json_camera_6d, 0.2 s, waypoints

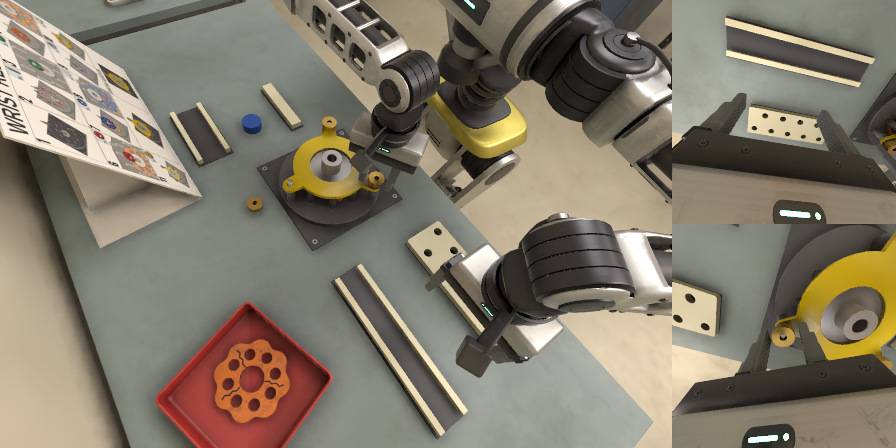R 73 -83 593, -8 45 89, -92 -38 11, 40. L 169 126 440, -8 45 89, -55 -76 34, 99. Base. Camera 566, 8 -45 -89
{"right": {"position": [0.073, -0.083, 0.593], "rotation": [-0.388, 0.807, -0.446, -0.918, -0.380, 0.112], "gripper": 0.040}, "left": {"position": [0.169, 0.126, 0.440], "rotation": [-0.831, 0.461, -0.311, -0.551, -0.763, 0.338], "gripper": 0.099}, "base": [0.000, 0.000, 0.000]}

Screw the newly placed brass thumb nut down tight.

{"right": {"position": [0.073, -0.082, 0.593], "rotation": [0.181, 0.883, -0.434, -0.980, 0.124, -0.157], "gripper": 0.000}, "left": {"position": [0.169, 0.126, 0.440], "rotation": [-0.826, 0.469, -0.312, -0.557, -0.763, 0.329], "gripper": 0.099}, "base": [0.000, 0.000, 0.000]}
